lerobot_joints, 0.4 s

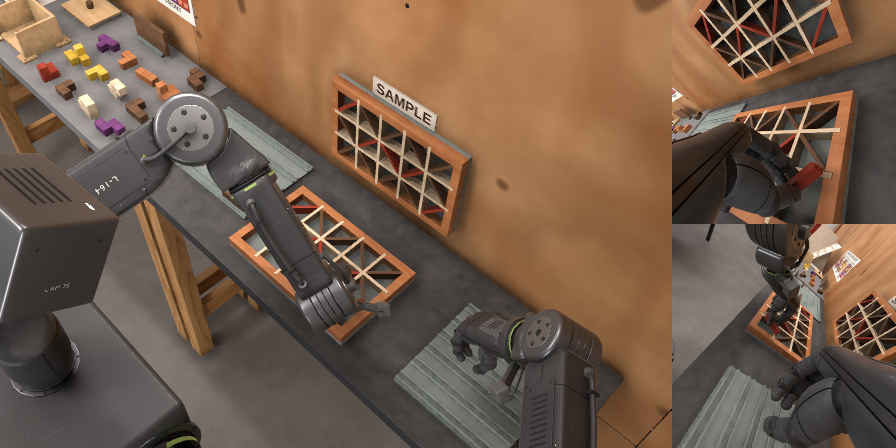R joints 96 64 -97 96 123 -65 -56, 500 -254 130, 0 0 -100, 17 99 0, 14, tips 13 26 104, 20 53 105, 5 53 105, -9 33 55, -17 33 50. L joints 112 -6 -127 100 80 -81 152, 477 -19 49, 10 -2 -99, -69 -72 -5, 1, tips 13 -33 105, 20 -46 105, 6 -47 105, -8 -35 47, -18 -35 43. Torso joints 703. Base. Camera 41 -435 995, 45 45 -78, 71 -70 0
{"right_j1.pos": 96.1, "right_j2.pos": 64.4, "right_j3.pos": -96.9, "right_j4.pos": 95.5, "right_j5.pos": 122.6, "right_j6.pos": -65.4, "right_j7.pos": -56.4, "right_grip.pos": 17, "right_thumb_x.pos": 13.0, "right_thumb_y.pos": 26.2, "right_thumb_z.pos": 104.4, "right_index_x.pos": 19.5, "right_index_y.pos": 52.6, "right_index_z.pos": 105.0, "right_middle_x.pos": 5.3, "right_middle_y.pos": 52.8, "right_middle_z.pos": 104.8, "right_ring_x.pos": -8.5, "right_ring_y.pos": 33.4, "right_ring_z.pos": 55.2, "right_little_x.pos": -17.4, "right_little_y.pos": 32.8, "right_little_z.pos": 50.0, "left_j1.pos": 111.7, "left_j2.pos": -5.6, "left_j3.pos": -126.7, "left_j4.pos": 100.2, "left_j5.pos": 79.8, "left_j6.pos": -80.7, "left_j7.pos": 152.2, "left_grip.pos": 2, "left_thumb_x.pos": 12.6, "left_thumb_y.pos": -32.6, "left_thumb_z.pos": 104.6, "left_index_x.pos": 20.4, "left_index_y.pos": -46.4, "left_index_z.pos": 105.2, "left_middle_x.pos": 5.7, "left_middle_y.pos": -46.6, "left_middle_z.pos": 105.3, "left_ring_x.pos": -8.5, "left_ring_y.pos": -35.3, "left_ring_z.pos": 47.1, "left_little_x.pos": -18.3, "left_little_y.pos": -34.8, "left_little_z.pos": 42.5, "t1.pos": 702.7, "forward.pos": 0.0, "left.pos": 0.0, "turn_left.pos": 0.0}

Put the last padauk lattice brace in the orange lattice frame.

{"right_j1.pos": 96.0, "right_j2.pos": 64.4, "right_j3.pos": -97.0, "right_j4.pos": 95.5, "right_j5.pos": 122.6, "right_j6.pos": -65.3, "right_j7.pos": -56.5, "right_grip.pos": 18, "right_thumb_x.pos": 13.1, "right_thumb_y.pos": 26.0, "right_thumb_z.pos": 104.5, "right_index_x.pos": 19.1, "right_index_y.pos": 52.4, "right_index_z.pos": 105.0, "right_middle_x.pos": 5.3, "right_middle_y.pos": 52.8, "right_middle_z.pos": 104.8, "right_ring_x.pos": -8.6, "right_ring_y.pos": 33.5, "right_ring_z.pos": 54.8, "right_little_x.pos": -17.7, "right_little_y.pos": 32.8, "right_little_z.pos": 50.3, "left_j1.pos": 110.2, "left_j2.pos": -4.1, "left_j3.pos": -126.1, "left_j4.pos": 102.5, "left_j5.pos": 76.6, "left_j6.pos": -81.2, "left_j7.pos": 152.0, "left_grip.pos": 0, "left_thumb_x.pos": 14.4, "left_thumb_y.pos": -46.4, "left_thumb_z.pos": 99.7, "left_index_x.pos": 18.9, "left_index_y.pos": -40.1, "left_index_z.pos": 102.8, "left_middle_x.pos": 5.0, "left_middle_y.pos": -40.2, "left_middle_z.pos": 102.2, "left_ring_x.pos": -8.8, "left_ring_y.pos": -34.7, "left_ring_z.pos": 47.9, "left_little_x.pos": -18.0, "left_little_y.pos": -34.8, "left_little_z.pos": 42.4, "t1.pos": 703.4, "forward.pos": 0.0, "left.pos": 0.1, "turn_left.pos": 0.0}
